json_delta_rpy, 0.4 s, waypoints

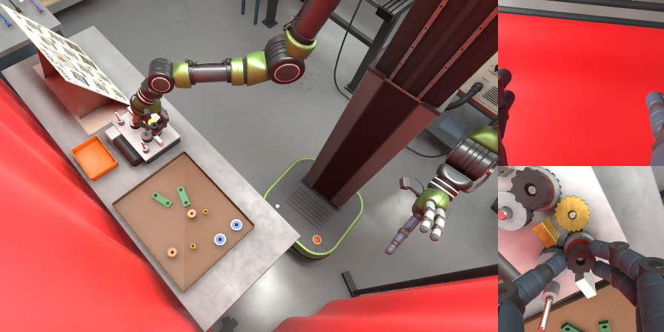R 462 -560 942, -2 1 -100, -86 52 2, 21, tips 0 -22 145, 12 16 146, -12 17 146. L 359 214 1216, 100 0 7, 7 0 -100, 126, tips 0 75 145, 12 -74 147, -12 -74 147. Base. Camera 721 22 1857, -36 -24 -90, -67 74 7

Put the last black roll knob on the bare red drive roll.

{"right": {"position": {"x": 0.0, "y": 0.0, "z": 4.0}, "rotation": {"roll": -0.4, "pitch": -0.4, "yaw": 40.9}, "grip": 0.21, "thumb": {"thumb_x": 0.0, "thumb_y": -2.3, "thumb_z": -0.1}, "index": {"index_x": 0.0, "index_y": 2.9, "index_z": 0.0}, "middle": {"middle_x": 0.0, "middle_y": 3.5, "middle_z": 0.1}}, "left": {"position": {"x": 1.1, "y": 0.0, "z": -0.3}, "rotation": {"roll": 0.0, "pitch": 0.5, "yaw": -0.1}, "index": {"index_x": 0.0, "index_y": -0.1, "index_z": 0.0}, "middle": {"middle_x": 0.0, "middle_y": -0.1, "middle_z": 0.0}}, "base": {"forward": 0.1, "left": 0.0, "turn_left": 0.0}}
